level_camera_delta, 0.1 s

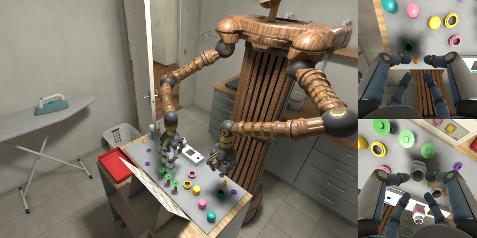R -28 904 906, 1 100 1, -40 -1 92, 60, tips 0 -40 179, 40 0 179, 0 39 179, -40 0 179. L 249 864 760, 0 100 0, -100 0 5, 50, tips 0 35 179, 35 0 179, 0 -35 179, -35 0 179. Base. Camera 1058, 1 57 82, 100 -2 0

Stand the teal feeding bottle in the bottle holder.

R496513489499500501501i499500499m500500500r500500500 L500500500500500500501t500500500i500500500m500500500r500500500 B500500500
